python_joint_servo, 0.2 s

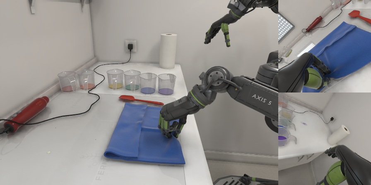R joints 144 9 -93 99 -73 87 -91, 354 62 1135, 0 0 -100, 100 0 0, 96, tips 15 -12 123, 21 106 124, 4 106 125, -13 107 122, -28 104 102. L joints 94 142 -80 134 73 -70 37, 172 558 923, 3 4 -100, -73 -69 -4, 5, tips 14 -31 126, 25 -51 126, 7 -52 126, -10 -40 66, -21 -39 60. Torso joints 309. Camera -162 945 1281, 72 -56 -40, -61 -79 0
right.servo_j([2.515, 0.151, -1.623, 1.720, -1.280, 1.522, -1.588])
right.gripper.move(0.096)
right.move_thumb(0.015, -0.012, 0.123)
right.move_index(0.021, 0.106, 0.124)
right.move_middle(0.004, 0.106, 0.125)
right.move_ring(-0.013, 0.107, 0.122)
right.move_little(-0.028, 0.104, 0.102)
left.servo_j([1.649, 2.485, -1.389, 2.335, 1.279, -1.217, 0.641])
left.gripper.move(0.005)
left.move_thumb(0.014, -0.031, 0.126)
left.move_index(0.025, -0.051, 0.126)
left.move_middle(0.007, -0.052, 0.126)
left.move_ring(-0.010, -0.040, 0.066)
left.move_little(-0.021, -0.039, 0.060)
torso.move(0.309)

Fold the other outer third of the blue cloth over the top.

right.servo_j([2.515, 0.152, -1.622, 1.720, -1.280, 1.522, -1.588])
left.servo_j([1.646, 2.485, -1.383, 2.335, 1.281, -1.219, 0.640])
left.gripper.move(0.000)
left.move_thumb(0.015, -0.040, 0.124)
left.move_index(0.024, -0.048, 0.125)
left.move_middle(0.007, -0.051, 0.125)
left.move_ring(-0.010, -0.040, 0.065)
